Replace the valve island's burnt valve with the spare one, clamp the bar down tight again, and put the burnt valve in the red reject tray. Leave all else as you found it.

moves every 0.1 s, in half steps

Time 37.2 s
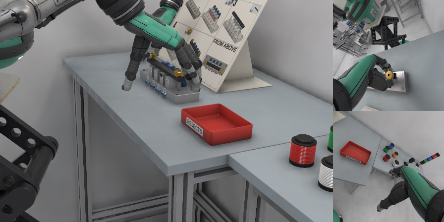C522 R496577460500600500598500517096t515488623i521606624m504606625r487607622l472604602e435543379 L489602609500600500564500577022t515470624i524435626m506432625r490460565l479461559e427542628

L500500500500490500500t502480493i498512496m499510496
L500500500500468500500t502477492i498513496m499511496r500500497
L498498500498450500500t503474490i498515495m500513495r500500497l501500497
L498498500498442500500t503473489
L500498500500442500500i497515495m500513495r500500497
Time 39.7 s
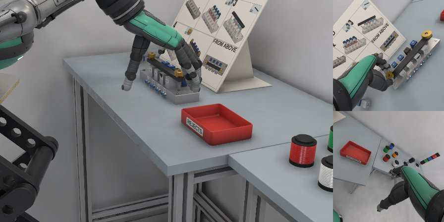C522 R496577460500600500598500517096t515488623i521606624m504606625r487607622l472604602e435543379 L488602608500600499402499482019t515469624i523436625m505434625r490457556l478458551e384534627

L503496505502442500500
L503496505502442498500
L503496505504440499500e536516512
L501496506504440501500
L501496506502442502500
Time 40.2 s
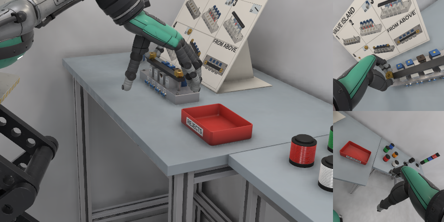C522 R496577460500600500598500517096t515488623i521606624m504606625r487607622l472604602e435543379 L489602608501600499424500435019t515469624i523436625m505434625r490457556l478458551e392537629

L501496506502442502500
L501496506502440500500
L501496506504440501500
L501496506502442502500
L499494506502442502500
